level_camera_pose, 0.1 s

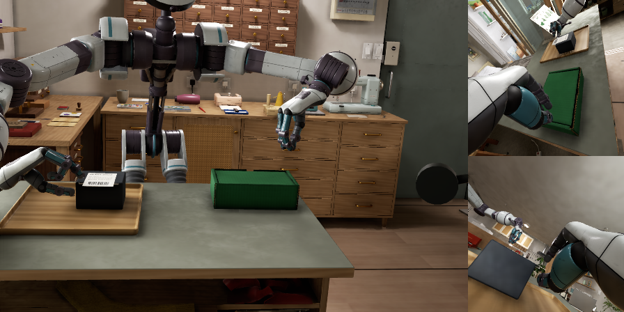R -386 414 1296, 88 45 11, 45 -89 6, 15, tips 21 33 153, 23 83 155, 8 55 93. L 182 337 1535, -7 100 -5, 74 9 66, 5, tips 21 -45 154, 30 -70 155, 6 -70 154. Base. Camera 1361, 1 24 97, 100 -6 0
R403604574588545511545411506015t500500500i500500500m500500500 L545584634493600495574509566005t500500500i500500500m500500500 B500500500

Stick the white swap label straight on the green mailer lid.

R405604574588545511545411506016i500501500 Li500501499
